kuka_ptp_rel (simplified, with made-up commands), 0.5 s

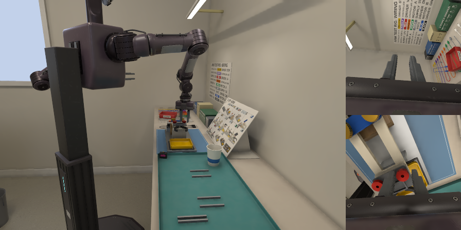R joints 100 35 -127 94 -58 6 -57, 488 -202 1010, -1 0 -100, 42 -91 0, 32. L joints -50 34 29 142 -11 2 133, 446 264 1258, 94 -35 1, 1 0 -100, 24. Torso joints 914. Base. Camera -413 -919 1349, 72 65 -26, 67 -74 2

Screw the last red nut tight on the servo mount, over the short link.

R: PTP_REL {A1 -1.22, A2 0.43, A3 1.27, A4 -0.23, A5 -0.54, A6 -1.07, A7 -13.37}
R: GRIP(18.4)
L: PTP_REL {A1 0.03, A2 -0.12, A3 -0.50, A4 -0.37, A5 0.19, A6 0.31, A7 -0.52}
SET_torso({t1 3.0})
